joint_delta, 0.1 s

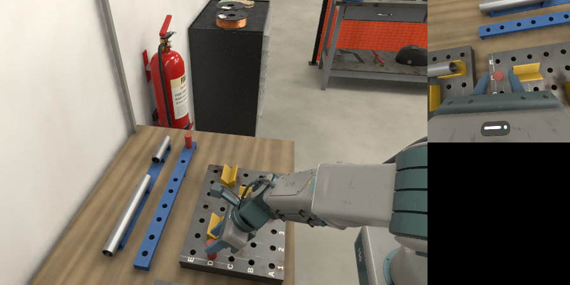R joints -53 42 -64 137 -62 -38 -102, 520 -2 952, 55 1 -83, -2 -100 -3, 42. Torso joints 566. Base. Camera 407 406 1597, 19 -75 -63, -97 -23 -2

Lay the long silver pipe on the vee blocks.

R544473538452408556639500
